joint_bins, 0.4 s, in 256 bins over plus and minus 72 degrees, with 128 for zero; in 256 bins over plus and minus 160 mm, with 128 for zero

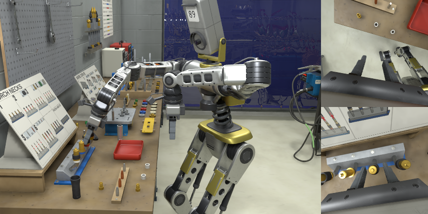R joints 93 4 -106 56 -103 74 84, 625 -63 101, 38 -20 -90, -47 -88 0, 48. L joints 127 54 -121 119 -72 80 30, 375 223 183, 0 0 -100, -46 -89 0, 47. Torso joints 377. Base. Camera 940 1171 618, -46 -84 -29, -88 47 1

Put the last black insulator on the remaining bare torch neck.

132 130 130 130 130 131 125 110 128 128 128 128 128 128 128 110 128 128 128 128
